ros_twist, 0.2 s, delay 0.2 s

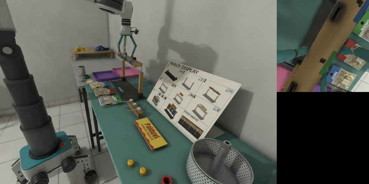R 590 -184 247, 0 0 -100, -96 29 0, 61, tips 0 -37 200, 31 20 200, -32 19 199. Base. Camera 29 -911 441, 62 65 -45, 74 -67 4

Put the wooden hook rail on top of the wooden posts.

twist: {linear: {x: 0.021, y: -0.005, z: -0.003}, angular: {x: 0.00, y: 0.00, z: 0.00}}
gripper: {position: 0.047}
thumb: {thumb_x: 0.000, thumb_y: 0.000, thumb_z: 0.000}
index: {index_x: 0.000, index_y: 0.000, index_z: 0.000}
middle: {middle_x: 0.000, middle_y: 0.000, middle_z: 0.000}
cmd_vel: {linear: {x: 0.000, y: 0.000}, angular: {z: 0.00}}
